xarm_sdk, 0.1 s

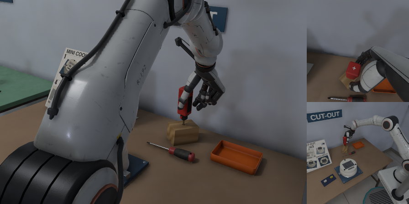R 751 363 162, -20 30 -93, 98 -1 -21, 76, tips 21 17 177, 34 115 178, 9 115 179, -14 57 94, -31 55 84. Base. Camera -40 -254 590, 64 66 -39, 73 -68 5
arm.set_servo_cartesian([751.2, 362.8, 161.8, -167.0, -17.0, 85.4])
arm.set_gripper_position(476)
arm.move_thumb(21.2, 17.3, 176.8)
arm.move_index(33.6, 115.2, 178.5)
arm.move_middle(9.4, 114.8, 178.5)
arm.move_ring(-14.0, 57.0, 94.0)
arm.move_little(-30.7, 55.1, 84.4)
base.move(0.0, 0.0, 0.0)

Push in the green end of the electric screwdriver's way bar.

arm.set_servo_cartesian([752.9, 358.5, 153.9, -160.8, -23.4, 80.2])
arm.set_gripper_position(480)
arm.move_thumb(21.3, 17.4, 176.8)
arm.move_index(33.6, 115.4, 178.5)
arm.move_ring(-14.1, 57.1, 94.1)
arm.move_little(-30.4, 55.0, 84.4)
base.move(0.1, 0.0, 0.0)
